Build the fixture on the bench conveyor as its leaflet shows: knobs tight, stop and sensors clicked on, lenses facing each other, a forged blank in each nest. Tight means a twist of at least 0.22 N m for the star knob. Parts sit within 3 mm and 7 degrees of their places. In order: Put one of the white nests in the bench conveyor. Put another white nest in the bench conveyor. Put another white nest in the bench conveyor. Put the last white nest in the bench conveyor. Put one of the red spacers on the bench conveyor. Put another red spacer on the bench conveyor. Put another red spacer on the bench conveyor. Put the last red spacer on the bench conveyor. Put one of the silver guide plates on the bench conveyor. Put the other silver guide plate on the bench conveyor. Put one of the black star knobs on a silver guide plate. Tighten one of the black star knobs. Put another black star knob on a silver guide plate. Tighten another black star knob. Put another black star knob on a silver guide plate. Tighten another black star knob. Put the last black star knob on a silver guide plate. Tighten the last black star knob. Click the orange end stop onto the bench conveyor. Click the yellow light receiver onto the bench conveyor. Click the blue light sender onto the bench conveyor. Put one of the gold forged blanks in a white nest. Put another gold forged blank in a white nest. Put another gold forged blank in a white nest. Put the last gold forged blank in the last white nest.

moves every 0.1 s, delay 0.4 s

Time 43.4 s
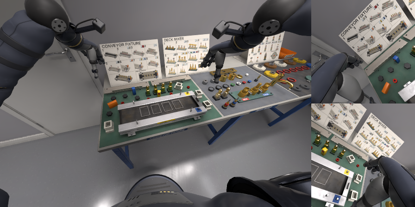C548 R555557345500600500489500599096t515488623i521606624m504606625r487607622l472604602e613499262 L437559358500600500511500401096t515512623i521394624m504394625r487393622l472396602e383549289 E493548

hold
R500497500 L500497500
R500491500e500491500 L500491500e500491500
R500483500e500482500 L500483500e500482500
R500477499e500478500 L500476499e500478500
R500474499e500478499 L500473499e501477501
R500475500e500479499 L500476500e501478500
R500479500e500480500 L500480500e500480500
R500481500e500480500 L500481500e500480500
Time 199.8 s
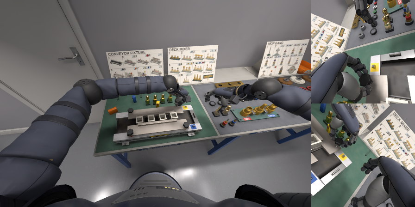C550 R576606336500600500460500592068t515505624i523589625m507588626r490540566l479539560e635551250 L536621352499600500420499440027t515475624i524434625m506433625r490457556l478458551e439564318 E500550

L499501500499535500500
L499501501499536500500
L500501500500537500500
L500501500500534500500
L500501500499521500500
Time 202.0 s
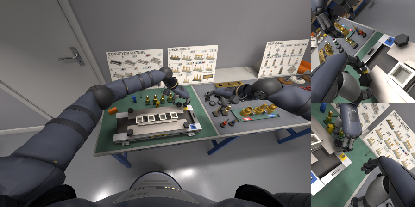C550 R576606336500600500460500592068t515505624i523589625m507588626r490540566l479539560e635551250 L536623352499600500402499518044t515483625i524424625m506424625r490460561l478461555e447569317 E500550

L499500500500531500500r500500502
L495499504500519500500r500499501
L489500506r500499501
L483500501501501500500
L480500494e462504508
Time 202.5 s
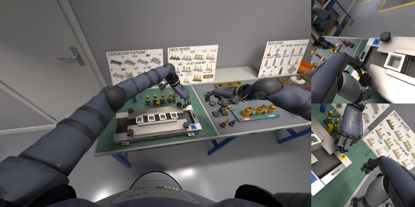C550 R576606336500600500460500592068t515505624i523589625m507588626r490540566l479539560e634551250 L536623352500600500422500563044t515483625i524424625m506424625r490461565l478461560e464568314 E500550

L479501495m501505499
L480501500m501509499
R499500500 L485501508m501512498
L493501515m500513498
L503501520m498513498
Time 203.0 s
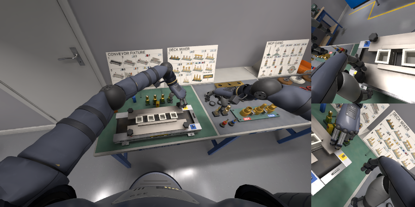C550 R576606336500600500460499591068t515505624i523589625m507588626r490540566l479539560e634551250 L529623351500600501424500565048t515483625i524424625m506415626r490460566l478461560e456568316 E500550

L511501521m497510498
L515501517
L512505507m498496501e542490486
Lm498493503e519497493
Li499491501m498491503
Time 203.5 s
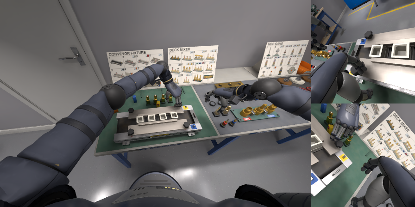C550 R577606336500600501460500592068t515505624i523589625m507588626r490540566l479539560e636551251 L527622359501600500424501566038t515483625i524425625m507435622r490460566l478461560e466566315 E500550

Li500489502m499489504
L505505499500499501500i500488502m499488504
Li501487501m500488503
Li501487501m500488502
Li501486501m500487502
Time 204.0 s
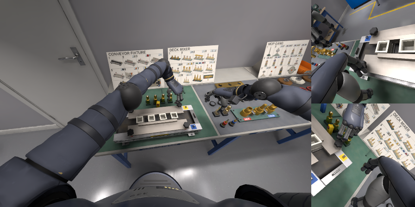C550 R577606336500600500460500591068t515505624i523589625m507588626r490540566l479539560e635551250 L528622360501600500424501565037t515483625i523430625m505431623r490460566l478461560e476562311 E500550

Li501485501m501487502
L507502496i501485500m501487502e496502500
L507498496i502485500m501487502e491501503
L508495495i502485500m502487502e491500503
L508493494i502485500m502488501e493500502
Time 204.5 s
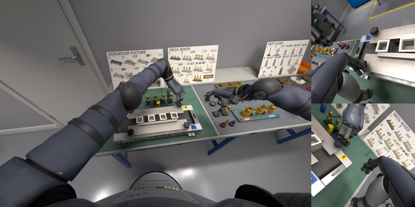C550 R577606336500600500460500591068t515505624i523589625m507588626r490540566l479539560e635551250 L528622360501600500423501564040t515483625i523428625m505427625r490460566l478461560e476562311 E500550

L510494492
L513495489i501485500m502491501
L516498485m502491501
L521498481i501483501
L524498478i501479502
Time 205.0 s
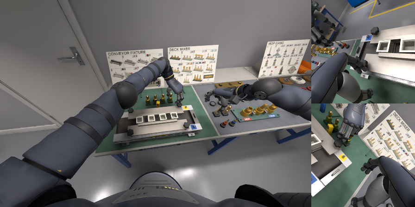C550 R576606336500600500460500591068t515505624i523589625m507588626r490540566l479539560e635551249 L528620360500600501423499564044t515483625i524426625m506422625r490460566l478461560e471562312 E500550

L527498475499502499500i502475502m503483502
L517502484i501491500m501494501
L509502492i499510500m499506500
L501505499i499514500m498509499
R497500502 L498509500500500500500i499511500m499508499
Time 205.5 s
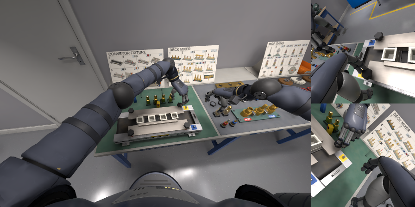C550 R576606336500600501460499592068t515505624i523589625m507588626r490540566l479539560e634551251 L536619353499600501424499565057t515483625i525409626m508414626r490460566l478461560e467565314 E500550

R499500500500499500500 L500511499
R501500499 L501511499i500502500m500502500
R501500499500500500500 L501506500
L500502500
R500499499
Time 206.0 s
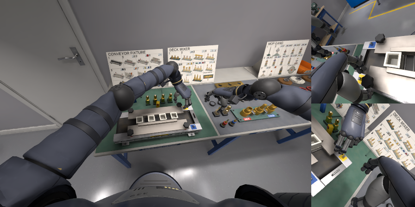C550 R576606336500600500459500591068t515505624i523589625m507588626r490540566l479539560e635551250 L537623351499600501424499565045t515483625i524423626m507422626r490460566l478461560e469567313 E500550

hold
L501500500500498500500
R500500500 L501500500500488500500
L500500500500476500500e458506510
L498500500500469500500
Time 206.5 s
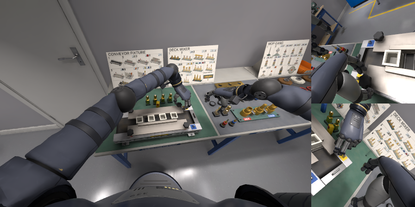C550 R577606336500600500459500591068t515505624i523589625m507588626r490540566l479539560e635551250 L538625351499600501424499565045t515483625i524423626m506424626r490460566l478461560e469567313 E500550

L498499499500467499500t500498500
L493497500500476498500t500499500
L485495502
L482495498499498499500
L485498488
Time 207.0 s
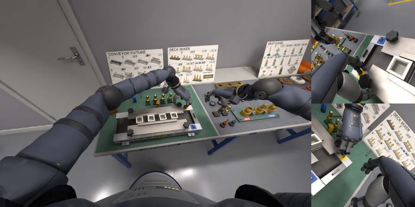C550 R577606336500600500459500591068t515505624i523589625m507588626r490540566l479539560e635551250 L537624351499600501402499522044t515483625i524423626m506424626r490460566l478461560e451569317 E500550

L486501485m500504499
L484501488m500509498e481499499
R498499500 L483500498m500511498e486497500
L486500508m500512498
L491501517m499512497
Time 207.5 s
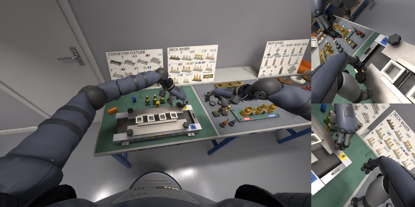C550 R576606336500600500459500591068t515505624i523589625m507588626r490540566l479539560e634551250 L529623347500600500402500518048t515482625i524423626m507416627r490460566l478461560e437570317 E500550

R501501501 L496501524m498510497
L503500528m496506498
L509502533m495501500
L515505523m498496502
L518505513i500488501m499494502
